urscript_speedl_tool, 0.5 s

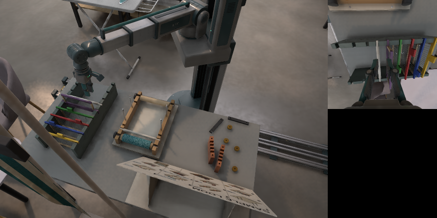R -385 897 768, -3 100 -9, -31 -10 -95, 21. Base. Camera 1109, -1 81 59, 100 1 0

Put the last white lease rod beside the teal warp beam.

speedl(in_tool([-0.032, -0.012, 0.077, 0.11, 0.00, 0.00]), a=5)
rq_move(200)
set_base([0.000, 0.000, 0.000])
